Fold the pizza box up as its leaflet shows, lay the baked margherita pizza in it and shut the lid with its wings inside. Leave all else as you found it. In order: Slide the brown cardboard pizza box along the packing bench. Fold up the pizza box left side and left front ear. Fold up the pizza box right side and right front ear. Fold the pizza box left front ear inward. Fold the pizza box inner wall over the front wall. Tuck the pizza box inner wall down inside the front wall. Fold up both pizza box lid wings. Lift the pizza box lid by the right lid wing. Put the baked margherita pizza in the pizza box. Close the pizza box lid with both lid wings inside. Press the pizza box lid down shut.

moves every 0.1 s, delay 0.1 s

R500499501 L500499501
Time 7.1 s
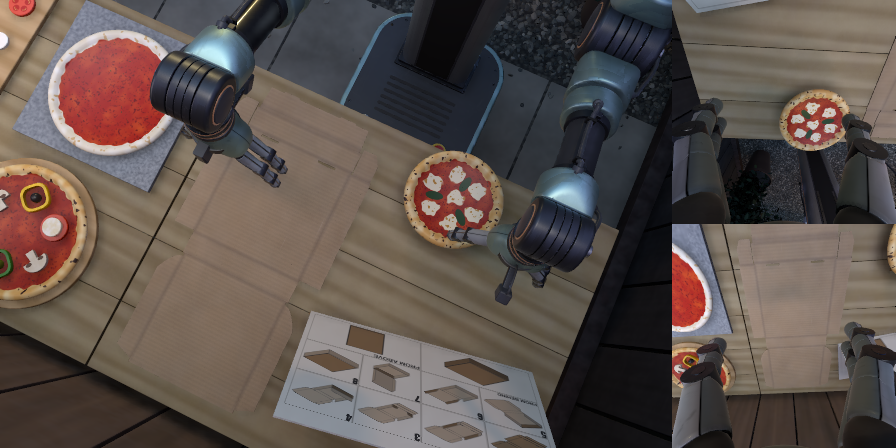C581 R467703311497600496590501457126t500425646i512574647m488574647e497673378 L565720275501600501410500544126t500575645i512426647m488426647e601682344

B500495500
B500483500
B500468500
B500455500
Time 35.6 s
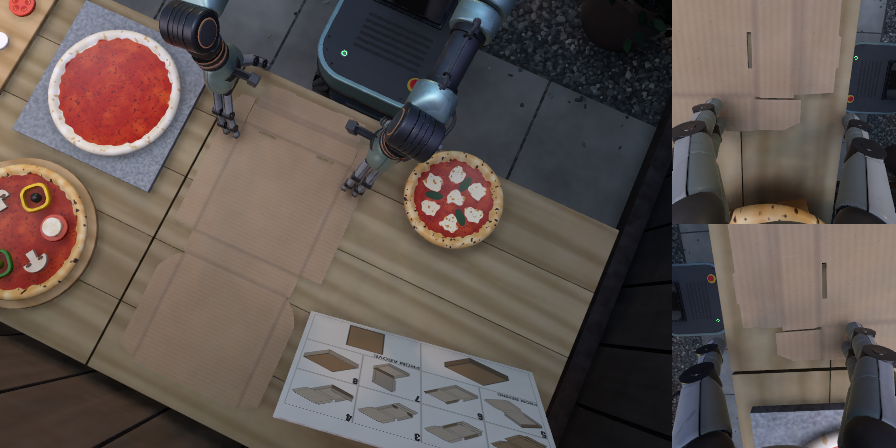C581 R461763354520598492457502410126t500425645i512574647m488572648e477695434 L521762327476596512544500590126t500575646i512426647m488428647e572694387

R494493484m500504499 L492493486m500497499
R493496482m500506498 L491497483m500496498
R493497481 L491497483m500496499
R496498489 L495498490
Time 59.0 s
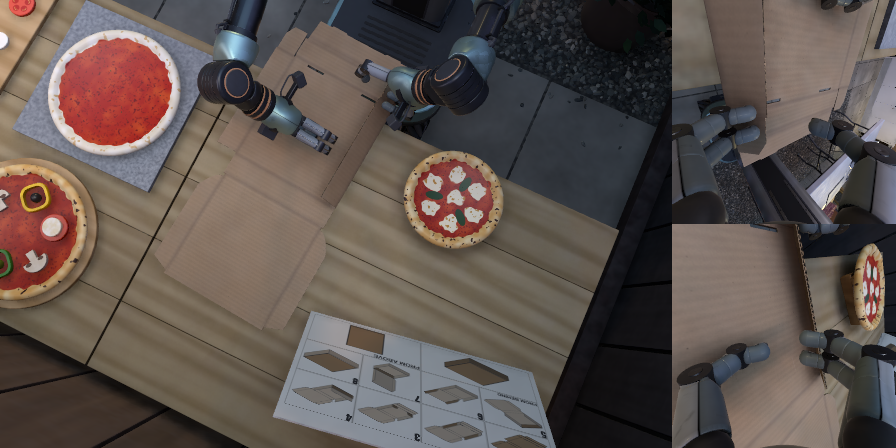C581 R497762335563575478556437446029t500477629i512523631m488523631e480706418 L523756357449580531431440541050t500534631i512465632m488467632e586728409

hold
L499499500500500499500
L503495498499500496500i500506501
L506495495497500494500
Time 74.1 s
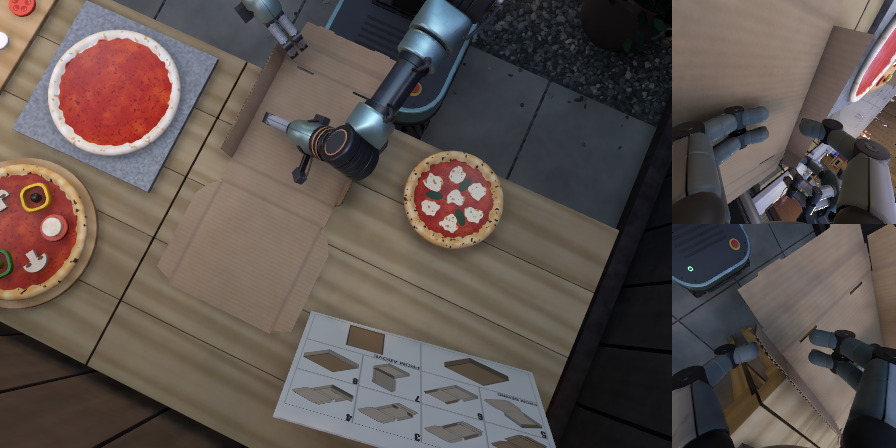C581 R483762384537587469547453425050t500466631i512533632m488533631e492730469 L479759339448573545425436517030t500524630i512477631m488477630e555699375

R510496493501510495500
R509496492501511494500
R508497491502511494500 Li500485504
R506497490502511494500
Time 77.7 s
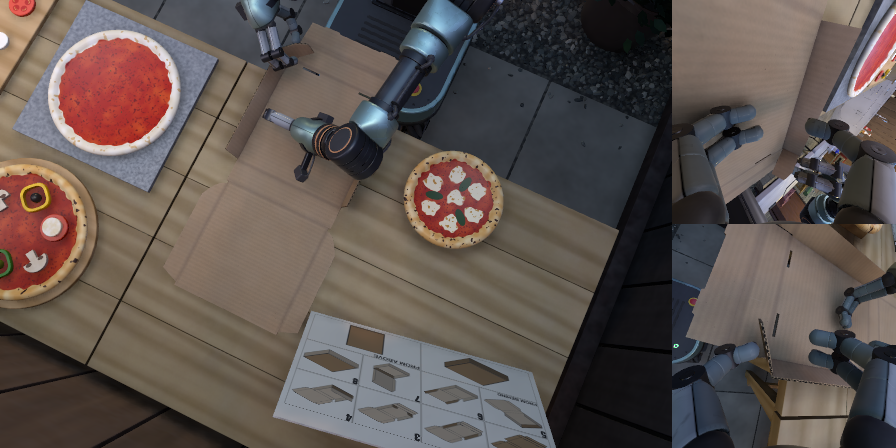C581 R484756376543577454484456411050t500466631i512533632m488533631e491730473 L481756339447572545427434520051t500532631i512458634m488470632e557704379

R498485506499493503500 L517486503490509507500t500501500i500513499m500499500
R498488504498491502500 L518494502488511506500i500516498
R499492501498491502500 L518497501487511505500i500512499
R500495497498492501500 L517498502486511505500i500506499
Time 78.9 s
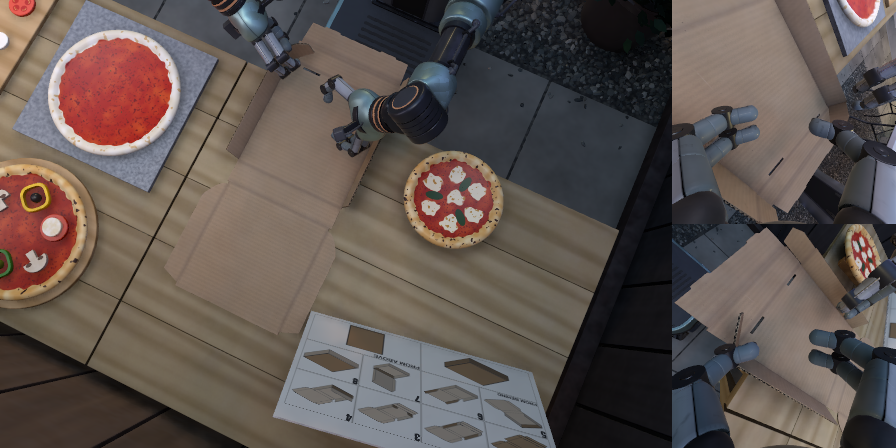C581 R483748369554577465518449416050t500466631i512533632m488533631e483727456 L503749342445579527466449579050t500534631i512467632m488467632e572721396

R503498478498492500500 L518500504486511505500
R503499478498491501500 L517499504486511506500
R503499479498491501500 L516499505486511506500
R503498481497492500500 L515499505486511505500
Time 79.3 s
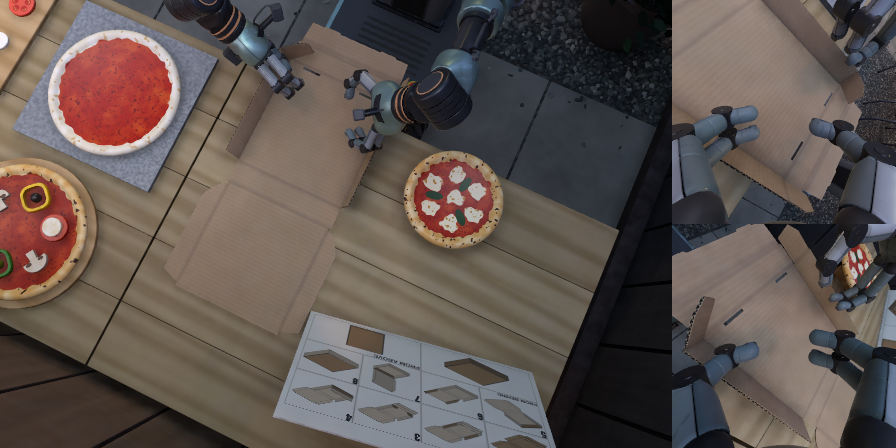C581 R484748359558576470530446421050t500466631i512533632m488533631e481723443 L512749344442580519485467593050t500534631i512467632m488467632e579725402

R503498483497492500500 L514499505486511505500
R504499484497492500500 L514499506486511504500
R504500486497492501500 L514499506485511502500
R503502488496492501500 L513499507485512501500
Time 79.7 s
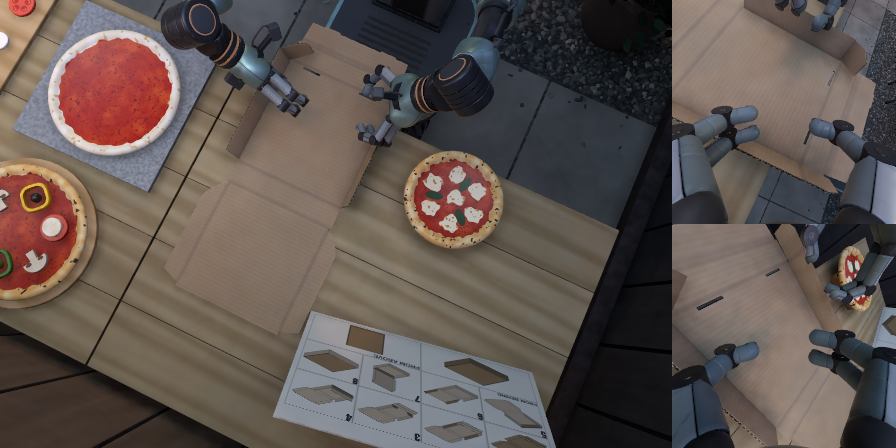C581 R486748350562575476541443429050t500466631i512533632m488533631e479718434 L520750346438578511505490599050t500534631i512467632m488467632e587728407

R503503489495492500500 L514499508485512500500
R503504489494493500500 L514499509485512500500
R503506489494493501500 L514499509485511501500
R504507490495493501500 L514499509485511501500
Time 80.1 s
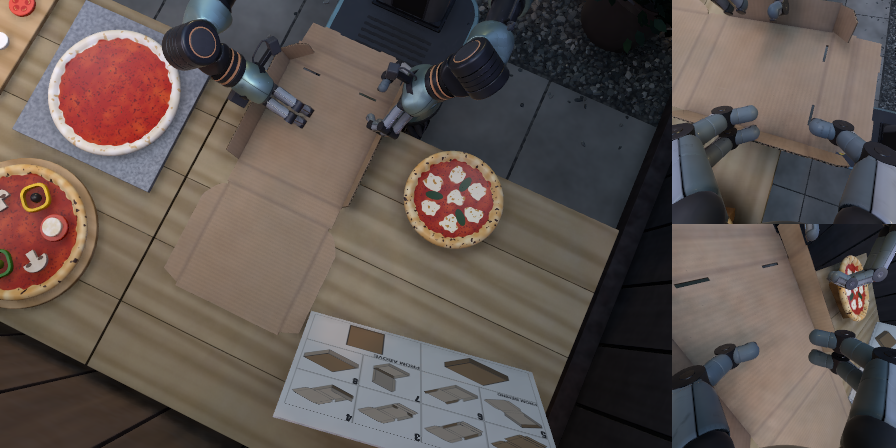C581 R487749345565573479549439438050t500466631i512533632m488533631e478714427 L526750349439579504523513596050t500534631i512467632m488467632e592729413

R505507491495493500500 L514499509485512501500
R504508491495492500500 L513499509485512501500
R504509492495493500500 L511499508486511501500
R503510494496495501500 L509499508485511501500
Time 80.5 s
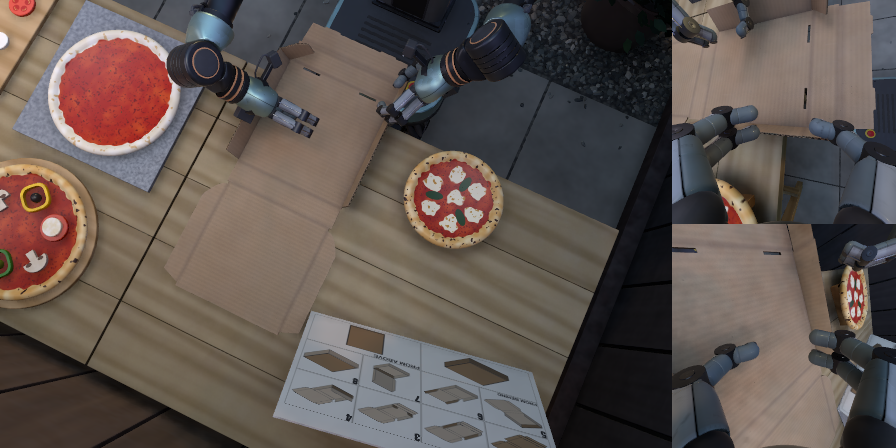C581 R488753340567572481556435449050t500466631i512533632m488533631e476709422 L533750352437578497539535585050t500534631i512467632m488467632e601730420

R501511499 L508499507485512501500
R500510502500500500500 L506500506485512500500
R499510502 L503502506485511500500
R499510501 L499515506485511500500
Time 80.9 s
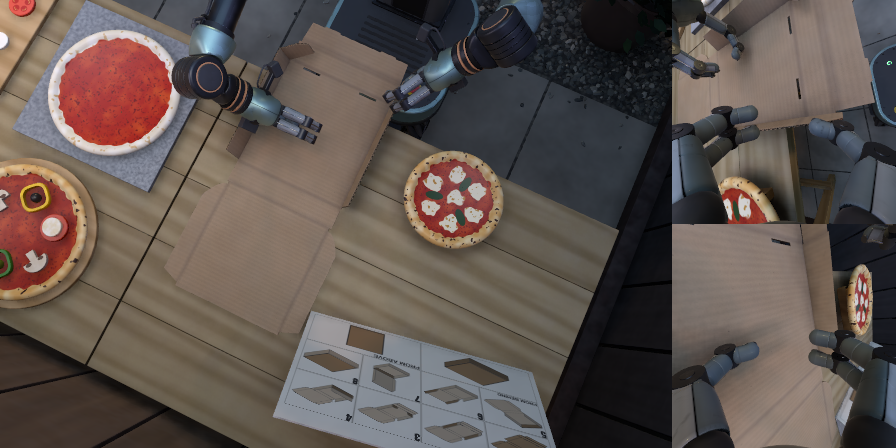C581 R489758339567572482559433454050t500466631i512533632m488533631e475706419 L536751354436576491551551570050t500534631i512467632m488467632e607729425

R500510501 L496531506485510499500
R500511501 L496527504489506499500
Rt500496501 L497513501496502500500t500501501
Rt500494502
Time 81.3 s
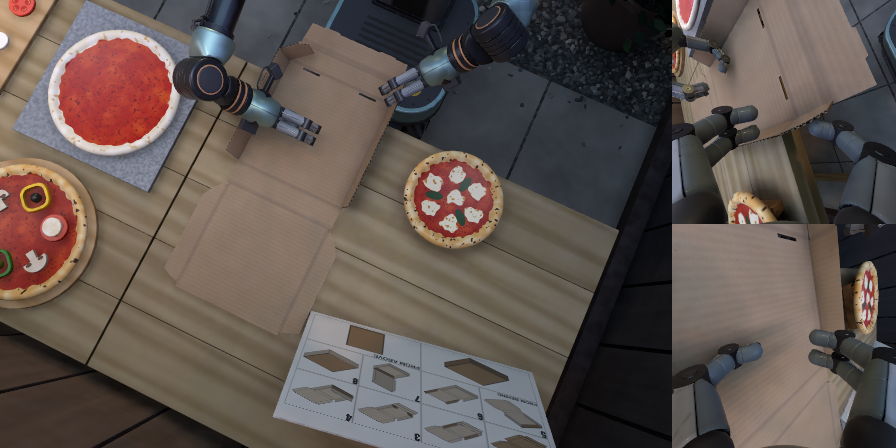C581 R488760339566573482559434453045t500470629i512533632m488533631e474704418 L536760357434574484560564547050t500534630i512467632m488467632e605728434

Rt500492502
Rt500491503
R502508501t500490503
Rt500490503 L499499499
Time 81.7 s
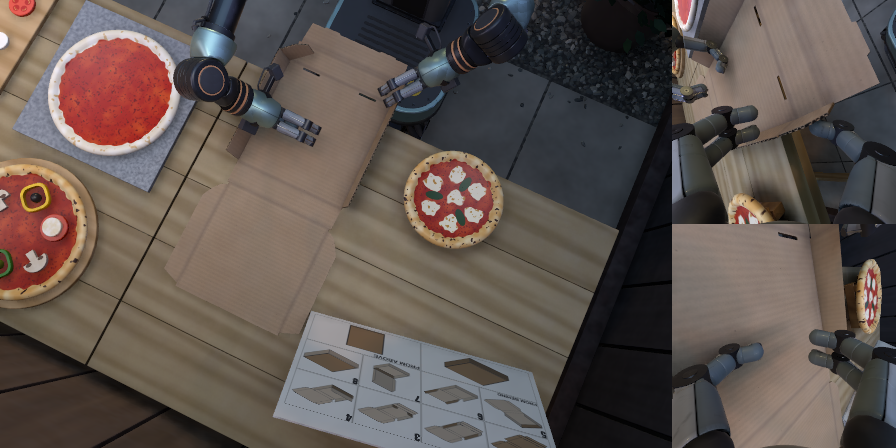C581 R488761339565573482560435452045t500471629i512533632m488533631e474704418 L536761356434573484561565546050t500534631i512467632m488467632e605729434

Rt500489503 L499498499
Rt500489503
Rt500489503
Rt500489503
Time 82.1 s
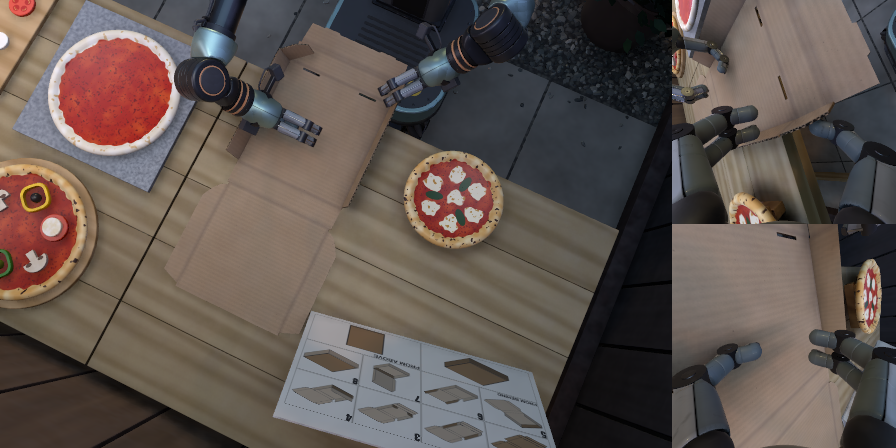C581 R489760339565574482560436452047t500468630i512533632m488533631e475704418 L536760356434573484560565547050t500534631i512467632m488467632e605729434

Rt500488503
L499500500502499500500
L500500502506497500500
Rt500488502 L498500503509497500500
L494499503508498500500
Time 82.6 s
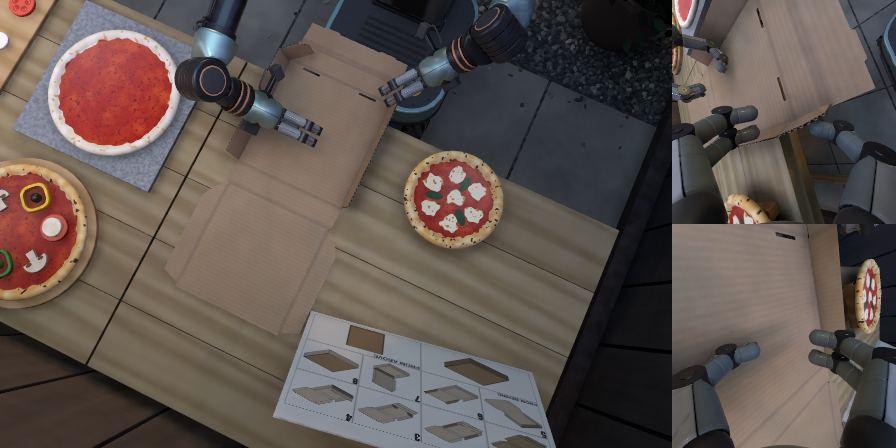C581 R489760338565574482560436452049t500467631i512533632m488533631e475704418 L536760357434574486559562552050t500534631i512467632m488467632e605729433

L490498502507498500500
L487498501506498501500
L486498500506499501500
L487498499506499501500
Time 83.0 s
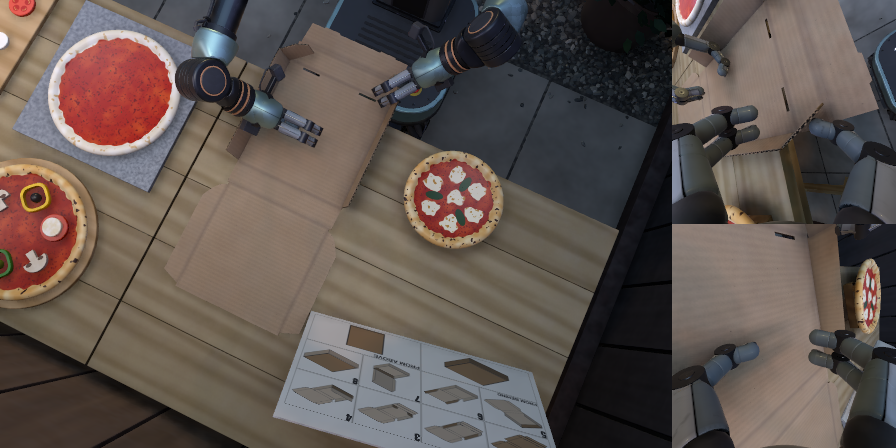C581 R489760338565574482560435452049t500466631i512533632m488533631e475704418 L533759358434575491557557559050t500534631i512467632m488467632e601729432

L487498496506499501500
L488499495506499500500
L488499493506499500500
L489500492506498501500t500499501
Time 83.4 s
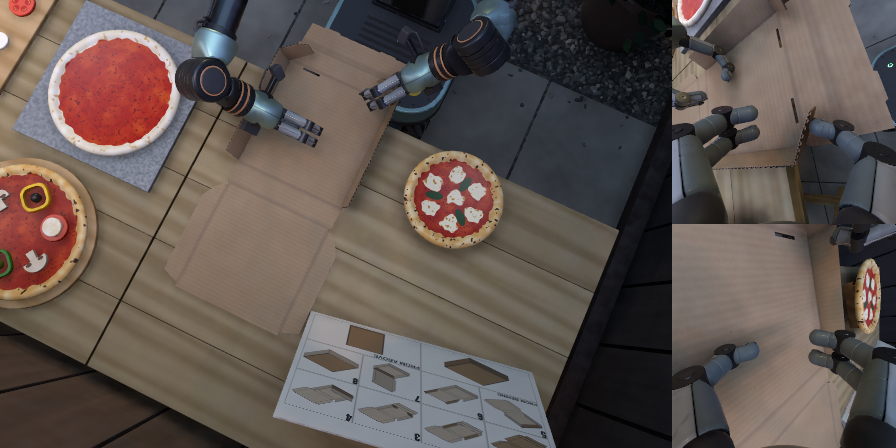C581 R489760338565574482560435452050t500466631i512533632m488533631e475704418 L527759357433574497556552564050t500534631i512467632m488467632e595730428

L490500491506498501500
L492501490506499501500
Rt500489501 L493501489506499500500t500499500
L493500488505498500500
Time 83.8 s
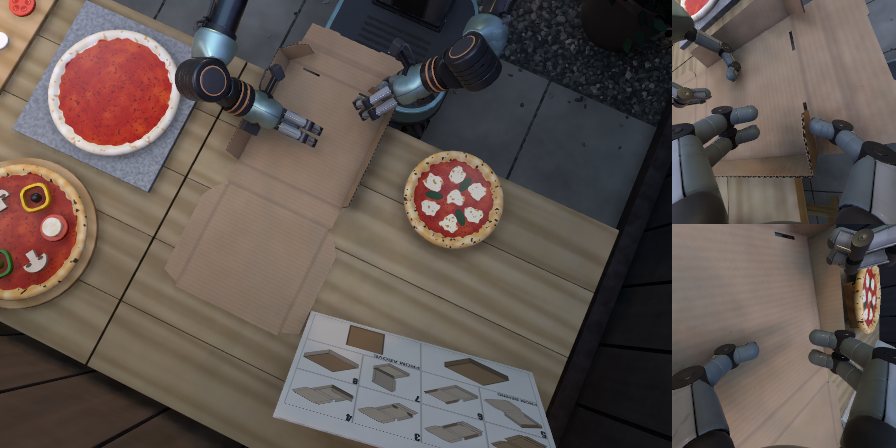C581 R489760338565574482560435452050t500466631i512533632m488533631e475704418 L523759354432574502554547570050t500534632i512467632m488467632e592730421

L494500488503499500500
L496501488t500499499
L497501489501500500500
L498501489t500500499
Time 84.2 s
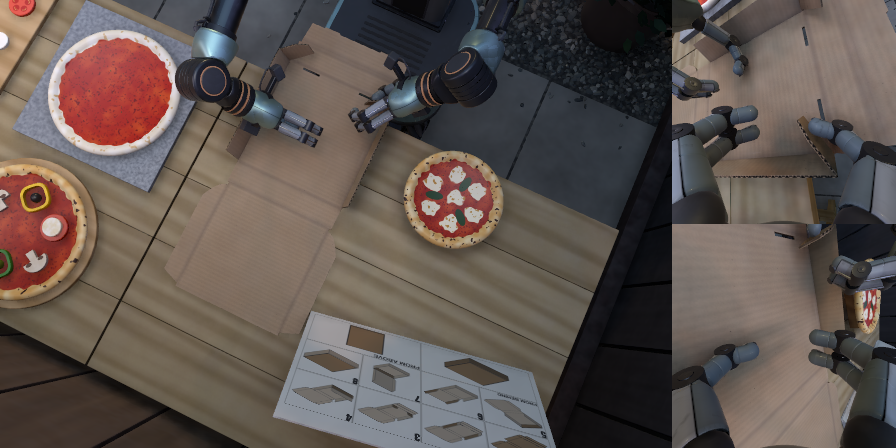C581 R489760338565574482560435452050t500466631i512533632m488533631e475704418 L521759349432573505553543573050t500534631i512467632m488467632e591729415

L499501491
L499501495
Rt500489502
hold
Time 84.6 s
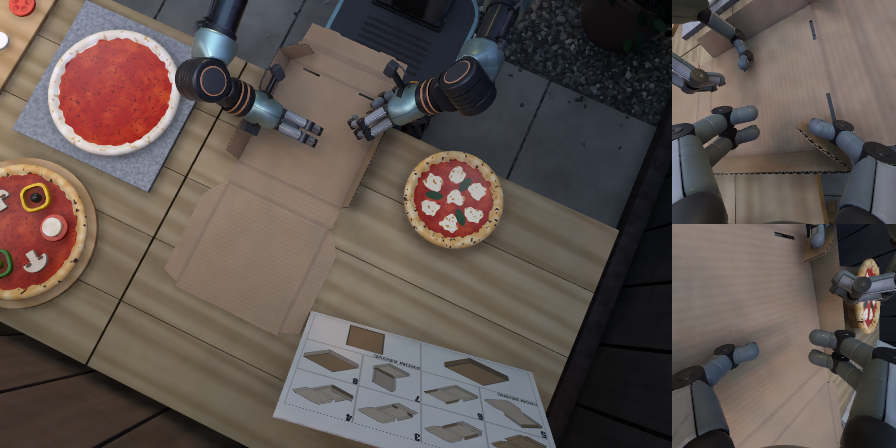C581 R489760338565574482560435452050t500466631i512533632m488533631e475704418 L521759346432573506553543573050t500534631i512467632m488467632e591729411

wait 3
L498501500
hold
L499501500
hold
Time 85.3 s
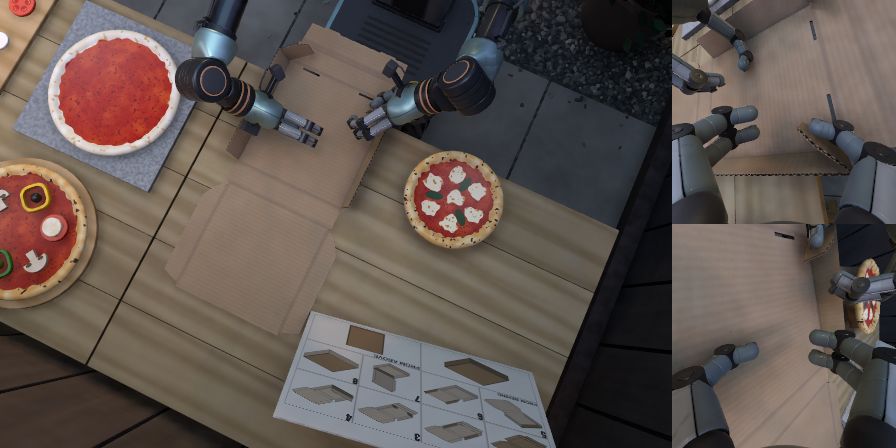C581 R489760338565574482560435452050t500466631i512533632m488533631e475704418 L521759346432573506553543573050t500534631i512467632m488467632e590729411

hold
L500498508t500500501
L502496517
Rt500490502 L505497519
L508500517
